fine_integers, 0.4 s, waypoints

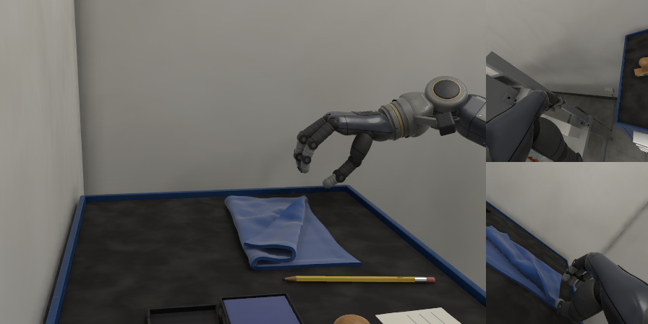R 234 -601 57, 39 -41 -82, 57 -59 57, 33, tips 15 23 124, 21 70 125, 4 71 125, -12 71 122, -27 73 109. L 567 -59 213, 0 0 -100, -100 0 0, 96, tips 15 12 123, 21 -106 124, 4 -106 125, -13 -107 122, -28 -104 102. Camera 1091 -146 301, -80 -56 -23, -57 82 1
23386,-60067,5714,23762,9584,2970,3254,1483,2287,12423,2093,7011,12495,399,7072,12506,-1222,7064,12166,-2709,7306,10949,56674,-5929,21350,22229,-22199,-43,9600,1500,1195,12310,2112,-10563,12425,400,-10616,12531,-1257,-10691,12154,-2816,-10435,10224

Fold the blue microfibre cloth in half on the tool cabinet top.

24715,-59875,8350,25280,10194,2293,3268,1474,2219,12424,2107,7076,12489,389,7112,12506,-1273,7074,12234,-2703,7324,10949,56688,-5939,21349,22229,-22200,-21,9600,1500,1195,12310,2112,-10563,12425,400,-10616,12531,-1257,-10691,12154,-2816,-10435,10224
